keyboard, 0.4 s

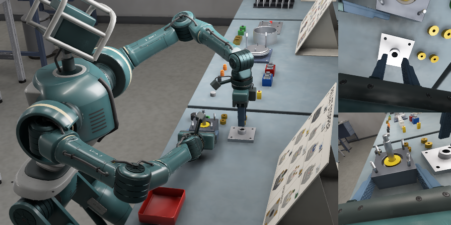R 46 917 1609, 22 29 93, 97 0 -23, 84. L 178 882 1621, 0 100 0, 23 0 97, 32. Base. Camera 943, -3 46 89, 100 7 0

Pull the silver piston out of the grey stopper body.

R> x10 L> a26 r43 w4
